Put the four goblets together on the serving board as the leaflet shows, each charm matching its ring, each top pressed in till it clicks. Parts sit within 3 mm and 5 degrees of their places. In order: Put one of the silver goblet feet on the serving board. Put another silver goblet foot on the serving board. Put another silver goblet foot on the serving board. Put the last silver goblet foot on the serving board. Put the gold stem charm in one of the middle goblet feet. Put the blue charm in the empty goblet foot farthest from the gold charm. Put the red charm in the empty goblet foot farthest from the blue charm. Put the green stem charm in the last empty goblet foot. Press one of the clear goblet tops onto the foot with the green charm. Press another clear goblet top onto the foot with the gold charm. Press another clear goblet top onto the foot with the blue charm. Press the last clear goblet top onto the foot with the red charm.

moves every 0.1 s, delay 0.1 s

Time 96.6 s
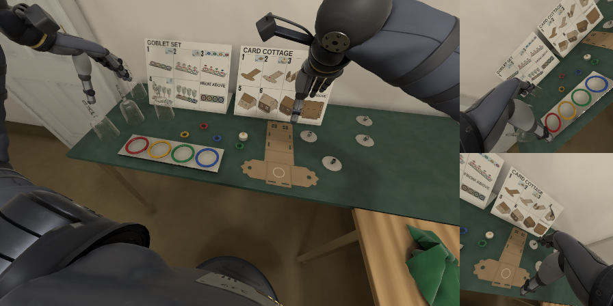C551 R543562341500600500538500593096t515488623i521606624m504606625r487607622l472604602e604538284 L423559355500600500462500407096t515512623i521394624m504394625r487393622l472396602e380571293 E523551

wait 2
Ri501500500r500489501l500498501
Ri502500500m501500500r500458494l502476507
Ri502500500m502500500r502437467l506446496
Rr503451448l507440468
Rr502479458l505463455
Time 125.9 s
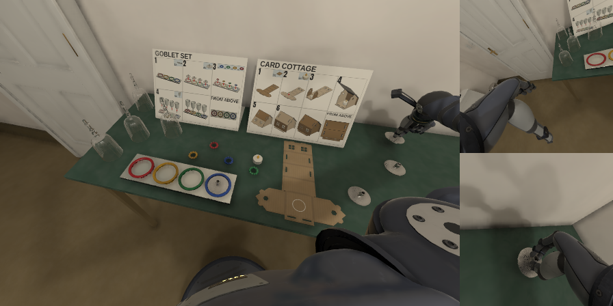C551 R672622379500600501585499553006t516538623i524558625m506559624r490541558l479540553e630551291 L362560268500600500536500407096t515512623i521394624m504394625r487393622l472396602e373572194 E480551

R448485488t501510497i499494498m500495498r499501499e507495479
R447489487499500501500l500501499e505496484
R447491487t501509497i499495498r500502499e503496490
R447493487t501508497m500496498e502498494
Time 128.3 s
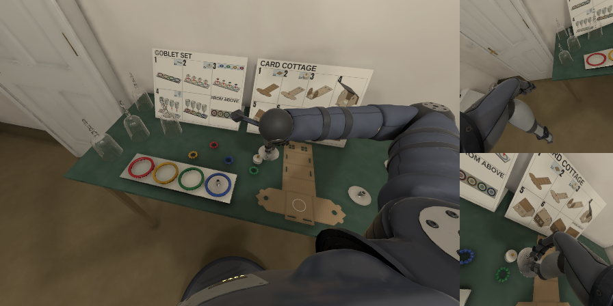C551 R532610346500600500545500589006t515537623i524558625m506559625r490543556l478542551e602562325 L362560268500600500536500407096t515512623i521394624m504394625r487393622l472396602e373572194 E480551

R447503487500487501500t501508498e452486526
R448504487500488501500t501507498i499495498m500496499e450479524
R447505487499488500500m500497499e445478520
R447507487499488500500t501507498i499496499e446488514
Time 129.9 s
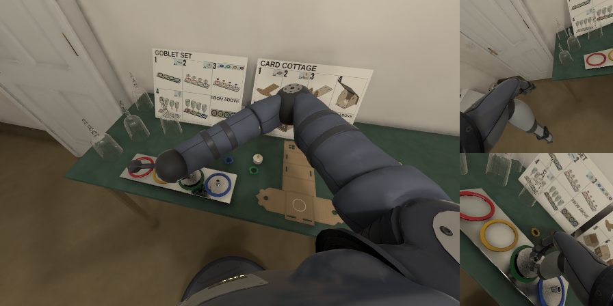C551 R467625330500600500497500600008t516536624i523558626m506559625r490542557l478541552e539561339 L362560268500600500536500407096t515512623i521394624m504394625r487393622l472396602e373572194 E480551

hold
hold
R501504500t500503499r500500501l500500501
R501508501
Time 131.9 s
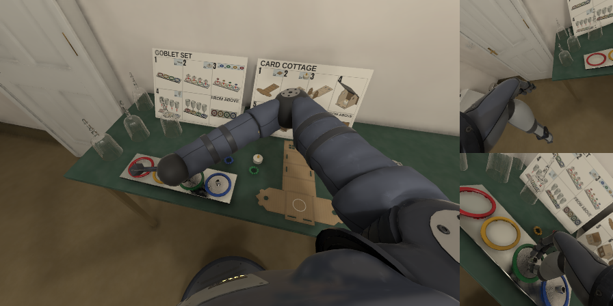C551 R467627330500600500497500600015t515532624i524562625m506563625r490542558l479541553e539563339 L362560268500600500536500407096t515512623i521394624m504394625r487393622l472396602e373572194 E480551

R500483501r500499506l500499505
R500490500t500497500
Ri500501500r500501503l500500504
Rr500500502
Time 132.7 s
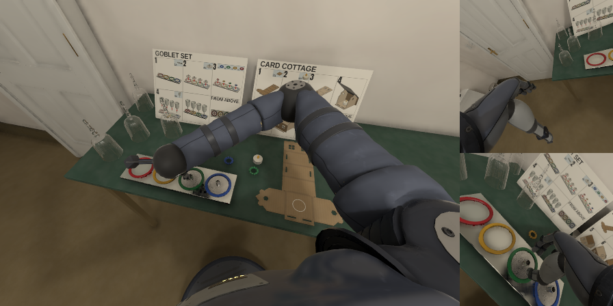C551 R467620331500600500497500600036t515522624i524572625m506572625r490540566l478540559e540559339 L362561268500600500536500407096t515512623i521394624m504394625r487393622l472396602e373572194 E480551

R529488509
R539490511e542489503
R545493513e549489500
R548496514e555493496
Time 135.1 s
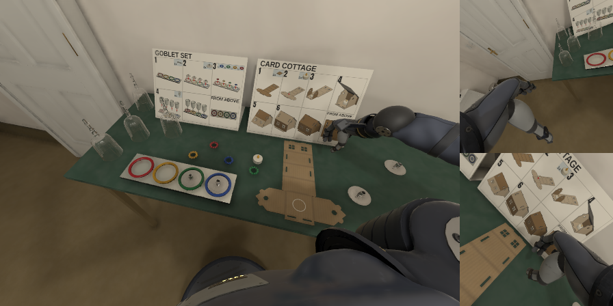C551 R596614357500600500496500600036t515522624i524572625m506572625r490540566l478540559e636552265 L362560268500600500536500407096t515512623i521394624m504394625r487393622l472396602e373572194 E480551

R552501497e500500479
R553502495e500499481
R553502495e499500485
R552501494e499502488
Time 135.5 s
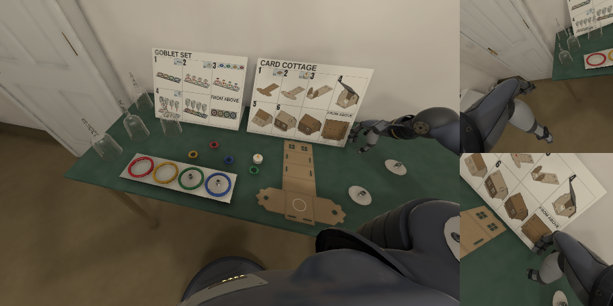C551 R619615356500600500496500600036t515522624i524572625m506572625r490540566l478540559e636551255 L362559268500600500535500407096t515512623i521394624m504394625r487393622l472396602e373571194 E480551

R552503493
R552507490
R552507489
R551507489e499511498
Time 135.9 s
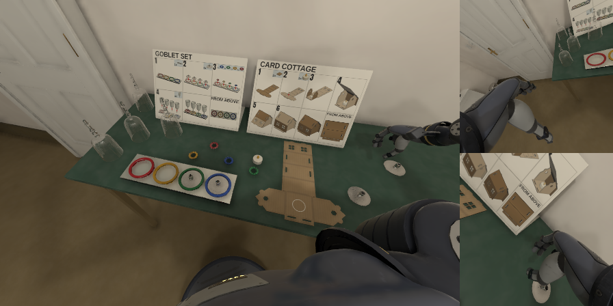C551 R645618352499600500496500600036t515522624i524572625m506572625r490540566l478540559e636555251 L362561268500600500536500407096t515512623i521394624m504394625r487393622l472396602e373573194 E480551

R545510490e499513501
R537512491
R526513494
R516512497
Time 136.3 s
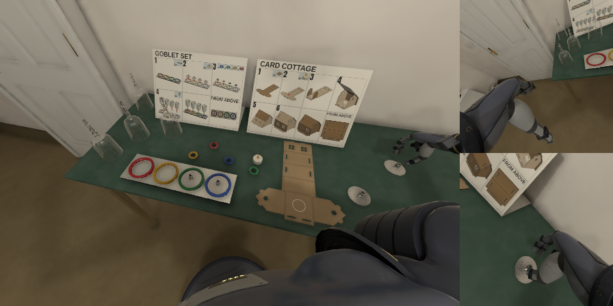C551 R660622348499600500496500600036t515522624i524572625m506572625r490540566l478540559e636558252 L362561268500600500536500407096t515512623i521394624m504394625r487393622l472396602e373572194 E480551

R507508499
R502504500
R500502500
hold
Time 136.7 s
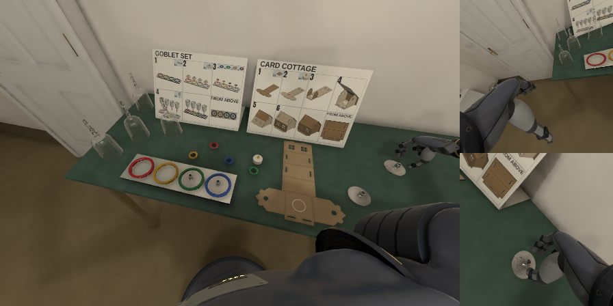C551 R663626348500600500496500600036t515522624i524572625m506572625r490540566l478540559e636560253 L362561268500600500536500407096t515512623i521394624m504394625r487393622l472396602e373572194 E480551

hold
R499507499
R499514499
R500516499
R500513500t500504500i500496500m500497500
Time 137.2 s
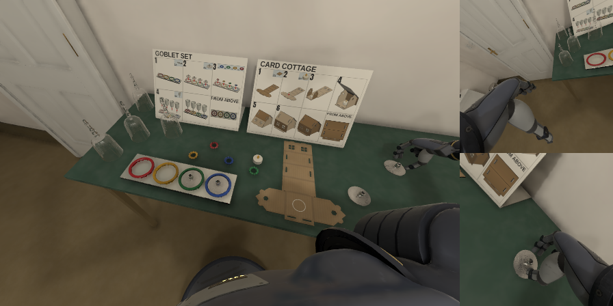C551 R663629348500600500496500600036t515522624i524572625m506572625r490540566l478540559e636562254 L362561268500600500536500407096t515512623i521394624m504394625r487393622l472396602e373572194 E480551

R500509500t500512500i500488500m500489500
R500505500i500488500
Rt500505500i500498500m500496500
Rt500509498i499496499m500497499r500500499l501500499
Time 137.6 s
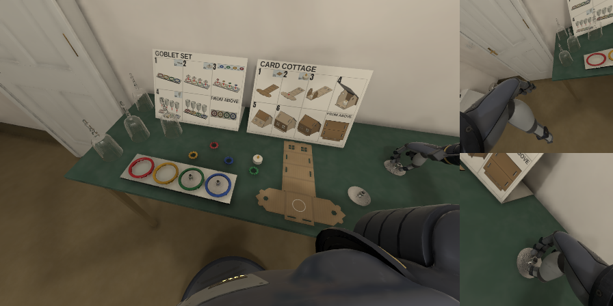C551 R663633348500600500496500600017t515531624i524562626m506563625r490540566l478540559e636562255 L362561268500600500536500407096t515512623i521394624m504394625r487393622l472396602e373572194 E480551

Rt500501500i500497500m500498500r500500501l501499500
Rt500507498i499495499m500497499r500500499
Rt502518492i499490496m500491496r500501498l500500498
Rt503522491i498490496m500491496r500500497
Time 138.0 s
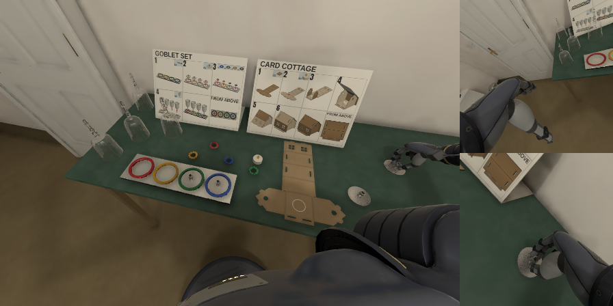C551 R663633348500600500496500600009t515536623i523559625m506560624r490540565l479539559e636562255 L362561268500600500536500407096t515512623i521394624m504394625r487393622l472396602e373572194 E480551

R500499499t502516494i499492497m500493497r500500497l501500497
R500494499i498491497m500492497r500500497l501501498
R498488499t501514495i498492497r500500497l501501498
R491481500500498500500t501512496i498493498m500493498r500500497l500500498
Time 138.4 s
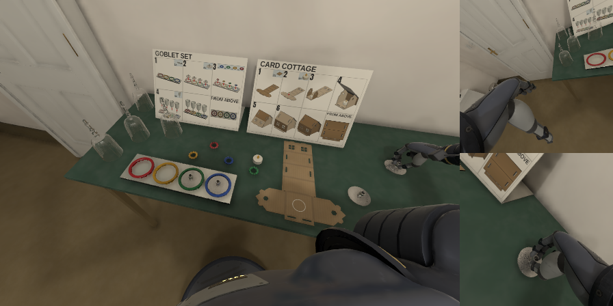C551 R663632347500600500496500600006t516538623i524559625m506560624r490540562l479539556e636562254 L362561268500600500536500407096t515512623i521394624m504394625r487393622l472396602e373572194 E480551

R482476500500496500500i499493498m499494498l500500498
R468474499500495500500t501511496i499494498r500501497l500500498
R454476498500494500500t501510497m500495498l500501498
R447481498500493500500r500501498e499491486
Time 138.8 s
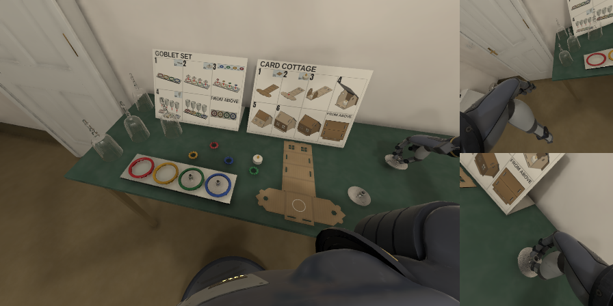C551 R655622347500600500491500600006t516538623i524559625m506559624r490540559l479540553e636558250 L362561268500600500536500407096t515512623i521394624m504394625r487393622l472396602e373572194 E480551

R446486498500493501500t501511496r500501498l500501499e499494490
R446489498500493501500t501513495i499493498m500494497l500501499e499494493
R447490498500492500500r499501499e499495496
R446492498500491501500r499502499
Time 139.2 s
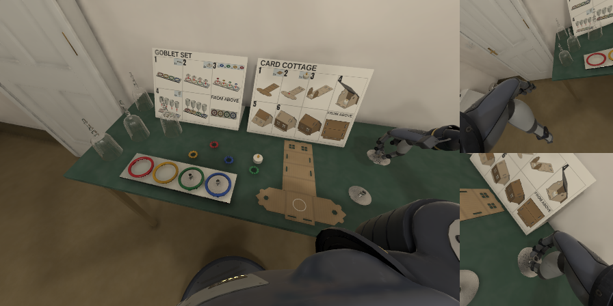C551 R629615346501600500480500598006t516538623i524559625m506560624r490542556l478541551e635553244 L362560268500600500536500407096t515512623i521394624m504394625r487393622l472396602e373572194 E480551

R445494498500491501500t501511496
R446496498500492500500t501508497i499495498m499495498
R447494499500492500500t500506498i499496498m499496498e502499512
R446494499500491501500t500508497i499495498e502501517
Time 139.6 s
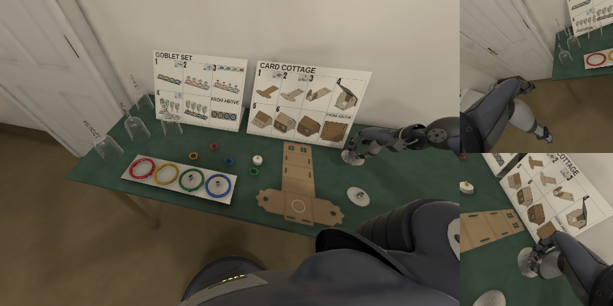C551 R605613344501600500467500594007t516537623i524559625m506559624r490543556l478542551e636553247 L362562268500600500536500407096t515512623i521394624m504394625r487393622l472396602e373574194 E480551

R444495499499490501500t501511496i499494498m500495498e503501522
R444496498500491500500t501514495i498493498m500494498e502500526
R445497497500491500500t501509497i499495498m500496498e501500529
R445498498500490501500e500499535
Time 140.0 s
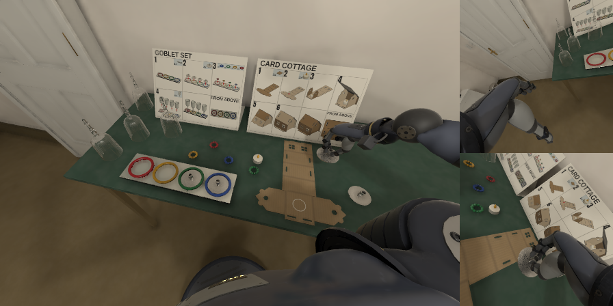C551 R580609343501600500454500589006t516538623i523559625m506559624r490543556l478542551e636551258 L362560268500600500535500407096t515512623i521394624m504394625r487393622l472396602e373571194 E480551

R445499499500490501500t500507497i499495498e498500541
R444500499500491500500t500508497
R444500498500491500500t501510497i499494498m500495498
R444500498500490501500t501512496i499493498m500494498
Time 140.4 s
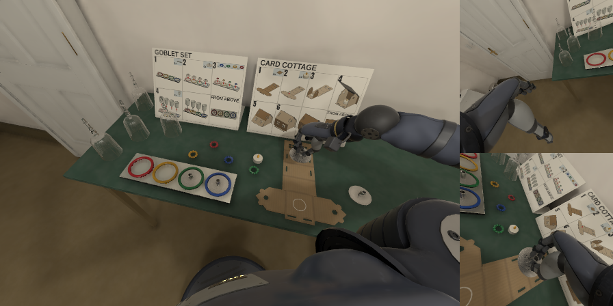C551 R559609343500600500443500582007t515537623i524559625m505559624r490543556l478542551e635550273 L362559268500600500535500407096t515512623i521394624m504394625r487393622l472396602e372571194 E480551

R445499497500490501500
R446499497500491500500e477498555
R447500497500491500500t501511497e472497555
R446502498500491500500t500510497m500495498e466498554
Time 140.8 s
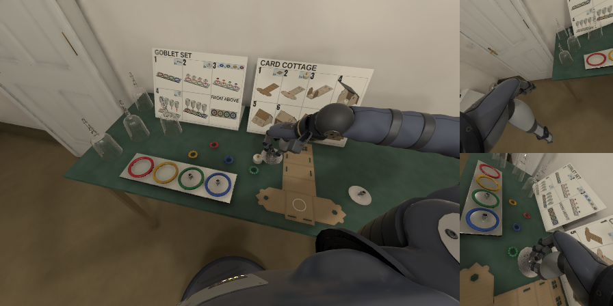C551 R535609341500600500432500573006t516538623i524558625m505559624r490543556l478542551e627551297 L362560268500600500536500407096t515512623i521394624m504394625r487393622l472396602e373572194 E480551

R446503499500491500500e461500552
R445503499500491501500t500508497i499495498
R444504499501491501500
R444505499501491500500m501496499
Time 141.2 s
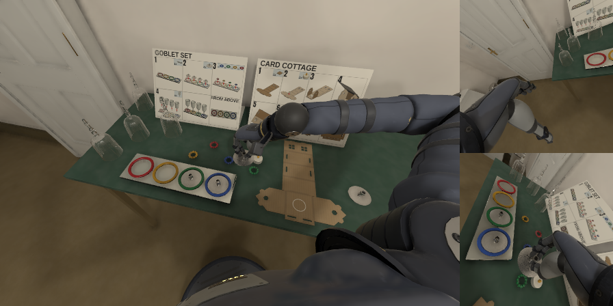C551 R511610340500600500422500563006t515537623i524558625m505559624r490543556l478542551e610551319 L362560268500600500536500407096t515512623i521394624m504394625r487393622l472396602e373572194 E480551

R444506499500491500500t501510497
R444506498500492501500t501511496i498494498m500495497e447502528
R445507498500492501500t501512496m499494497
R446508498500492500500t501511496
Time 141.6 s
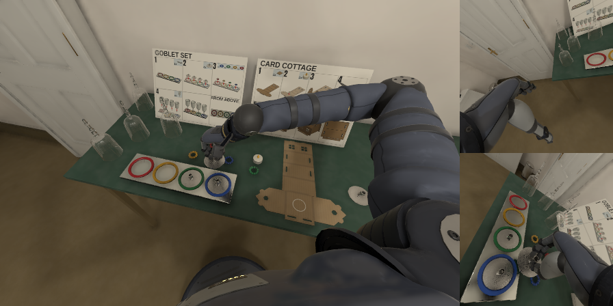C551 R486613339500600500415500552006t515537623i524558625m506559625r490543556l478542551e586553334 L362560268500600500536500407096t515512623i521394624m504394625r487393622l472396602e373572194 E480551

R447509498500492501500
R447509498501493501500e449507509
R448511498501493501500t501512496i499493498e449505506
R453512498501494501500
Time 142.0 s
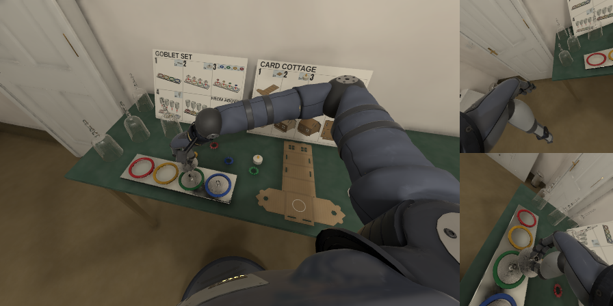C551 R462618338501600500409501542006t515538623i523558625m505559624r490543556l478542551e563557340 L362561268500600500536500407096t515512623i521394624m504394625r487393622l472396602e373573194 E480551

R461513499500495500500
R473512500500497501500
R485512500501498501500t501511496
R494509500t501508497i499495498m501495498
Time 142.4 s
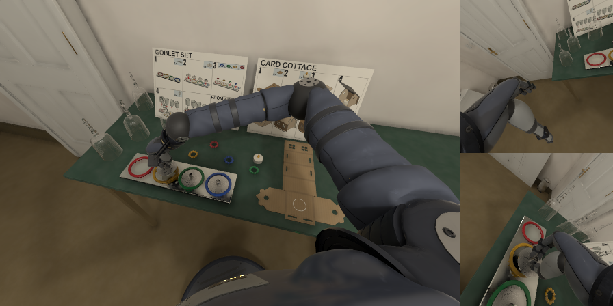C551 R444622337500600500406501534006t515538623i524558625m505559624r490543556l478542551e546558340 L362560268500600500536500407096t515512623i521394624m504394625r487393622l472396602e373571194 E480551

R498505500t500505499i499496499m501497499
hold
Rt500506498
Ri499497499
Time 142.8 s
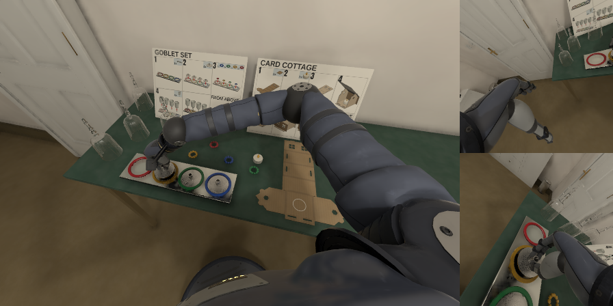C551 R442625337500600500406500534007t515537624i523558625m506559625r490543556l478542551e544560340 L362560268500600500536500407096t515512623i521394624m504394625r487393622l472396602e373571194 E480551

Rt501505498m500497499
R500501500t501504499
R500504500
R500507499t500506499
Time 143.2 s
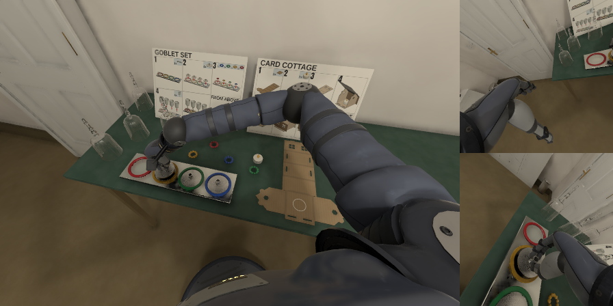C551 R442625337500600501406500534007t515536623i523558625m506559625r490543556l478542551e544561340 L362560268500600500536500407096t515512623i521394624m504394625r487393622l472396602e373571194 E480551

R501509499t500506498m500498499
R501509499
R501507500t500505498i500498499
R500505500500499500500t500504499
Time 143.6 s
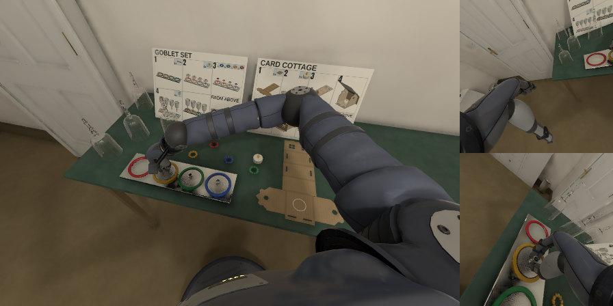C551 R443628336500600500406500534007t515536624i523558625m506559625r490543556l478542551e544563339 L362560268500600500536500407096t515512623i521394624m504394625r487393622l472396602e373571194 E480551

Rt501507498i500497499m500497499
Rt501511496i499495498m500495498
Rt501513495i499494498
hold
Rt501510497i499496499
Rt500503499i499499499m500498499
R501501500t500499500i500501500m500501500
R501499499t500498500i500502500m500502500
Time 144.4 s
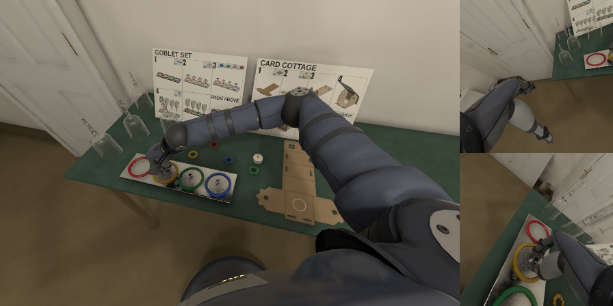C551 R442629337500600501406499533007t515536623i524558625m506559624r490543556l478542551e544563339 L362560268500600500536500407096t515512623i521394624m504394625r487393622l472396602e373571194 E480551

R500496499t500497500i500503500m500504500
R500488500t500496500i500504500m500505500
R500481500t500489501i500511501m500511501r500498504l501498502e500485502
R500480500t500489501i500510501m500509501r500499503l501498505e501484502
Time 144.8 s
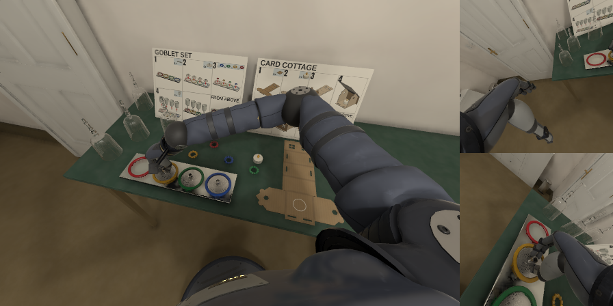C551 R443625336500600500406500533017t515532623i524562625m506564624r490543556l478542551e544560340 L362560268500600500536500407096t515512623i521394624m504394625r487393622l472396602e373571194 E480551

R500483499r500498507l501498505e501490501
R501490499i500503500r500499504l500499502
Rr500500503l500500502
R500500500t500499500r500500502l500500502
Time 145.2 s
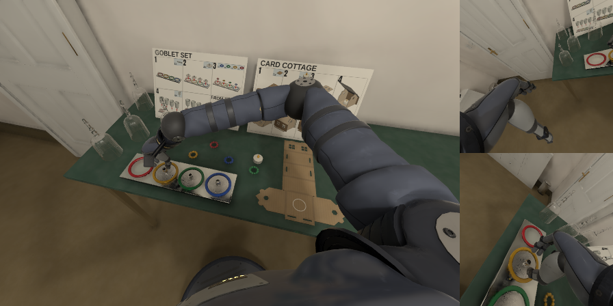C551 R443620336500600500406500533034t515522624i524571625m506572625r490541562l479539556e545558340 L362560268500600500536500407096t515512623i521394624m504394625r487393622l472396602e373571194 E480551

Rr500500502
R501498500r500500502l500500502
R507492501500502500500r500500502l500500502
R515486503500504500500
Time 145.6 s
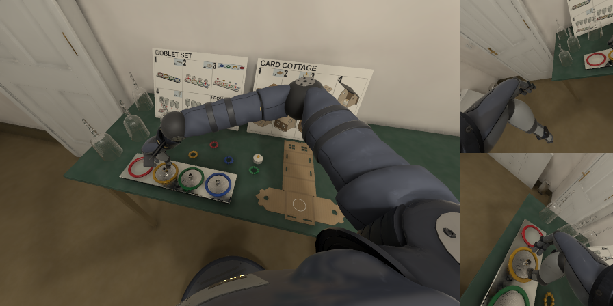C551 R443619336500600500406500533035t515522624i524572625m506572625r490541565l479539559e546557340 L362560268500600500536500407096t515512623i521394624m504394625r487393622l472396602e373572194 E480551

R527486506500505500500r500499501
R539490509500507500500
R547495510500509500500e544494498
R551498509499510500500e548495495
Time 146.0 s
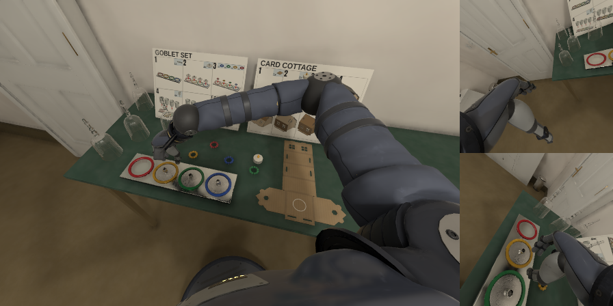C551 R454614339500600501409500540035t515522624i524572625m506572625r490540566l479539560e556555341 L362560268500600500536500407096t515512623i521394624m504394625r487393622l472396602e373572194 E480551

R553499509499510500500e549498491
R554500509500510499500e549498488
R553499508500511499500e548497485
R553499506500512499500e548500481
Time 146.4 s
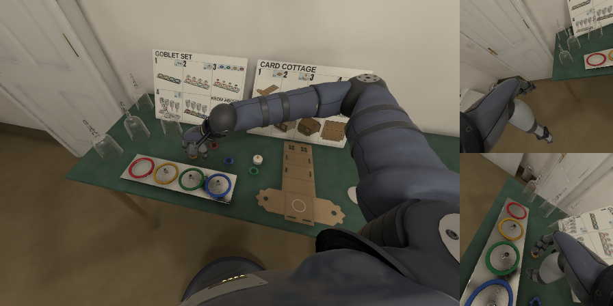C551 R477614343499600500416499554035t515521624i524572625m506572625r490540566l479539560e578554337 L362560268500600500536500407096t515512623i521394624m504394625r487393622l472396602e373572194 E480551

R554499504500512500500e548497477
R555500502499512500500
R555500500499512499500
R554499499500513499500
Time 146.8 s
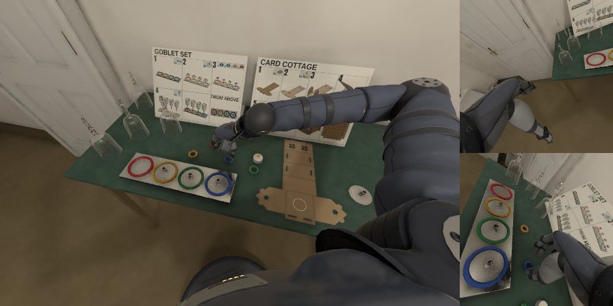C551 R501612345499600500427499569035t515521624i524572625m506572625r490540566l479539560e599552327 L362559268500600500535500406096t515512623i521394624m504394625r487393622l472396602e372571194 E480551

R553501497500513499500
R553500496500513500500e538496458
R554501495499513500500e536494453
R554501494499513500500
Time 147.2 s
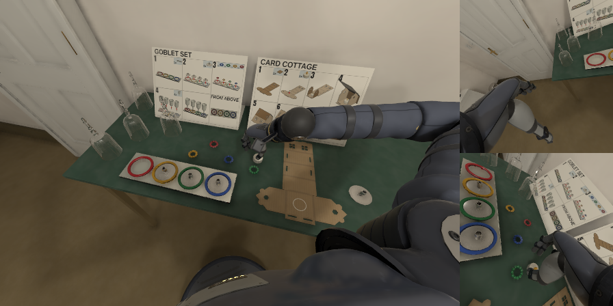C551 R528613344499600500444499583035t515521624i524572625m506572625r490540566l479539560e622552305 L362559268500600500536500407096t515512623i521394624m504394625r487393622l472396602e373571194 E480551

R553501493500513499500
R551500492500512499500
R550500491500512499500
R551501489500513500500
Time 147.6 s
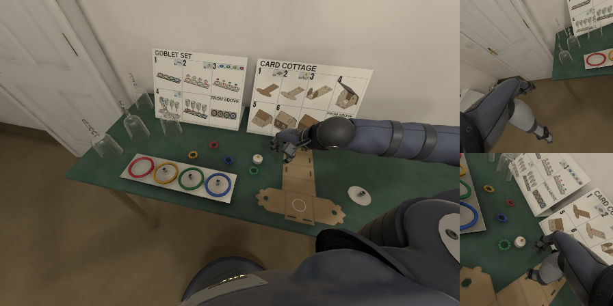C551 R548614342500600500459500591035t515521624i524572625m506572625r490540566l479539560e631551287 L362560268500600500536500407096t515512623i521394624m504394625r487393622l472396602e373572194 E480551

R551502487500513500500
R551502486500512500500
R551503484499512499500e502495442
R550503481499512499500
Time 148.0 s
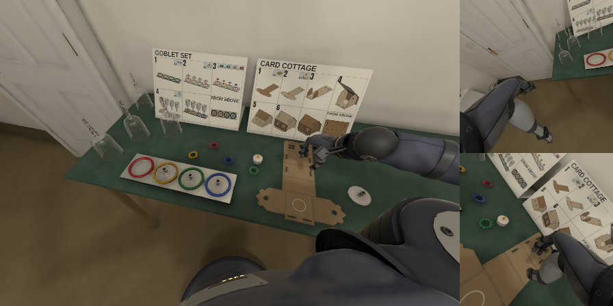C551 R570615337499600501478499597035t515521624i524572625m506572625r490540566l479539560e636548262 L362560268500600500536500407096t515512623i521394624m504394625r487393622l472396602e373572194 E480551

R549503479500511500500
R548504478500511500500
R546506479500511500500e488489457
R545508480500510500500e487491464
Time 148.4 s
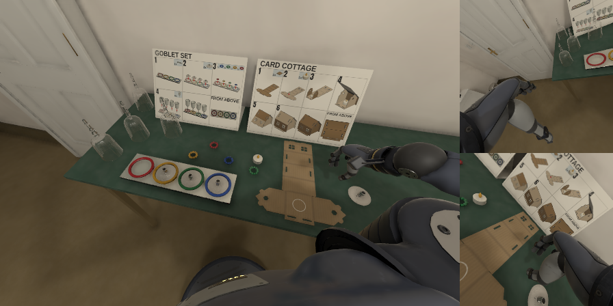C551 R592616328500600500495500600035t515521624i524572625m506572625r490540566l479539560e634544238 L362560268500600500536500407096t515512623i521394624m504394625r487393622l472396602e373572194 E480551

R541511481500508500500e488492472
R536512482499507499500e490494479
R525512487499505500500
R515512492500503500500
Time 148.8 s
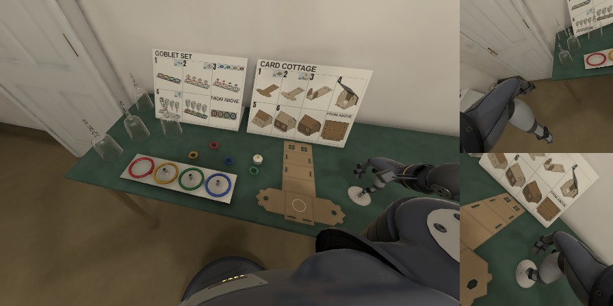C551 R611621320500600500508500600035t515521624i524572625m506572625r490540566l479539560e629541224 L362560268500600500536500407096t515512623i521394624m504394625r487393622l472396602e373572194 E480551

R507509496500502500500
R503505499
R500503500
hold
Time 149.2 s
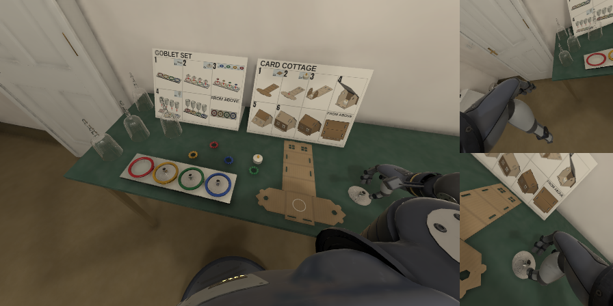C551 R615624318500600500511500599035t515521624i524572625m506572625r490540566l479539560e628541223 L362560268500600500536500407096t515512623i521394624m504394625r487393622l472396602e373572194 E480551

hold
hold
R500507500
R501515501
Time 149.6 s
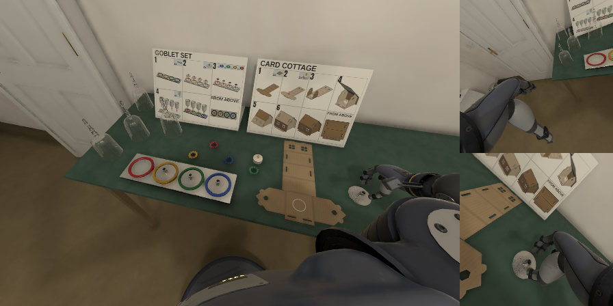C551 R615625318500600500511500599035t515521624i524572625m506572625r490540566l479539560e628542223 L362560268500600500536500407096t515512623i521394624m504394625r487393622l472396602e373572194 E480551

R501517501
R501514500t500504500i500496500m500496500
R500509500t500512500i500488500m500488500
R500504500t500512500i500488500m500488500
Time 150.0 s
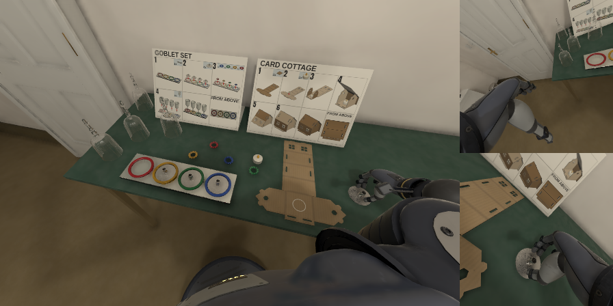C551 R615632318500600500511500599031t515524624i524570625m506570625r490540566l479539560e629546224 L362560268500600500536500407096t515512623i521394624m504394625r487393622l472396602e373572194 E480551

R500502500t500503499i500498499m500498499
Rt501515495i499493497m499493497r500500498l500500498
Rt500501500i500499500m500499500r501500500l501500500
Rt501512496i499492498m500493498r500500498l500500499
